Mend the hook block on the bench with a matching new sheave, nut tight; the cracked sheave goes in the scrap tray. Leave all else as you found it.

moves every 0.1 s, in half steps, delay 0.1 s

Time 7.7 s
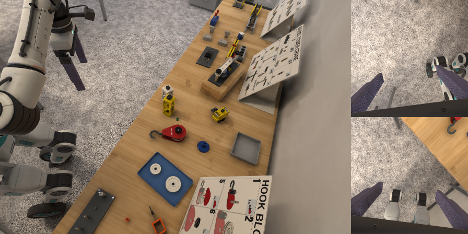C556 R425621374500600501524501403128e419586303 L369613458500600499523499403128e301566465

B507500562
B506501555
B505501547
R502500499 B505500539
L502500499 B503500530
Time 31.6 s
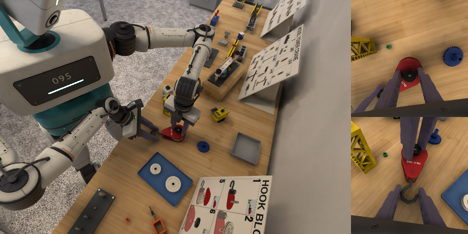C556 R492680344561579507510501400042e422612273 L516673346500600499582500443040e534608419

L500500500500582500500
L500500500500596500500
L500502500500602500500
L500502500500602500500
L500500500500602500500
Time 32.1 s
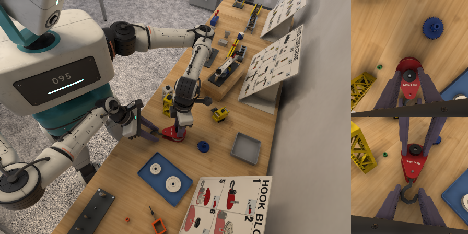C556 R492680344561579507510501400042e422612273 L515673346500600499511499401040e534608419

L500500500500604500500e501492497
L500500500500604500500
L499500498500602500500
L500500500500602500500
L500500500500602500500
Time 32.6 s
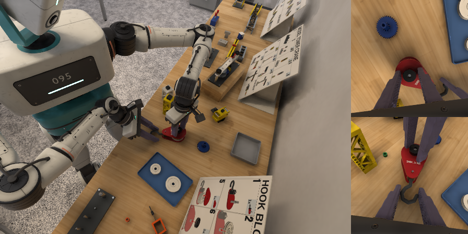C556 R492680344561579507509501400042e422612273 L515673347499600500424499435040e534607419

L501500502500602500500
L500500500500602500500
L500500500500602500500
L500500500499604498500e500492500
L500500500499604498500
